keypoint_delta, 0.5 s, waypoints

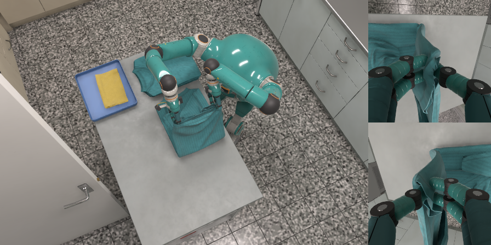R -47 1511 672, 14 92 -36, -35 39 85, 0, tips 0 -7 143, 12 8 145, -12 7 145. L 143 1510 753, 15 92 -36, 35 -39 -85, 1, tips 0 9 144, 12 -9 145, -12 -8 145. Base. Camera 1794, -1 92 40, 100 1 0

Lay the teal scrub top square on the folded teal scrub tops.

R439620638503498497503499497t500513493i500489495m500490496 L441620638500501502503498494t500486493i500511495m500510495 B500500500
